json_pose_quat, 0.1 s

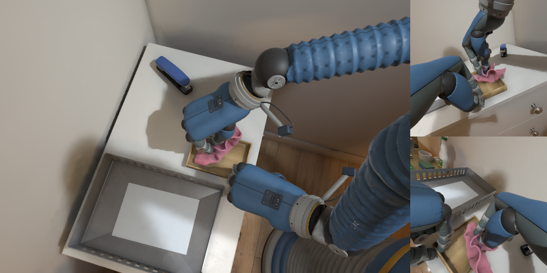R 655 297 46, -14 4 -99, 34 94 -1, 0, tips 11 65 196, 31 79 199, 11 72 101, -19 69 90. L 538 251 31, 32 -4 -95, -72 -67 -21, 0, tips 27 -62 198, 30 -88 200, 11 -72 102, -19 -69 90. Camera 469 417 817, 27 -15 -95, -49 -87 0
{"right": {"position": [0.655, 0.297, 0.046], "rotation": [0.073, -0.173, -0.982, -0.007], "gripper": 0.000, "thumb": [0.011, 0.065, 0.196], "index": [0.031, 0.079, 0.199], "middle": [0.011, 0.072, 0.101], "ring": [-0.019, 0.069, 0.090]}, "left": {"position": [0.538, 0.251, 0.031], "rotation": [0.049, -0.899, 0.406, -0.155], "gripper": 0.000, "thumb": [0.027, -0.062, 0.198], "index": [0.030, -0.088, 0.200], "middle": [0.011, -0.072, 0.102], "ring": [-0.019, -0.069, 0.090]}}

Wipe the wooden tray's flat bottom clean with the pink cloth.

{"right": {"position": [0.667, 0.306, 0.042], "rotation": [0.071, -0.172, -0.982, -0.010], "thumb": [0.029, 0.086, 0.190], "index": [0.035, 0.058, 0.190]}, "left": {"position": [0.539, 0.251, 0.031], "rotation": [0.050, -0.899, 0.407, -0.155], "thumb": [0.025, -0.069, 0.196], "index": [0.031, -0.080, 0.198], "middle": [0.011, -0.072, 0.101]}}
